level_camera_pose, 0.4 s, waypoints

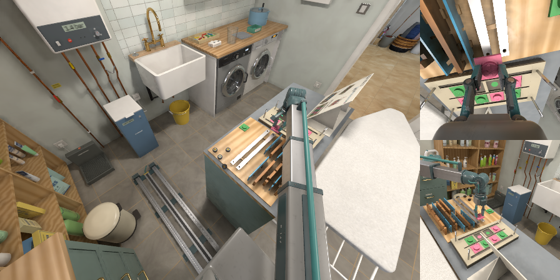R 409 674 629, -1 100 5, -54 -4 84, 32. Base. Camera 1613, 0 79 62, 100 0 0
R602669407499600505446496584032 B500500500

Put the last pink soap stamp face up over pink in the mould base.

R627673412500600500445500584001
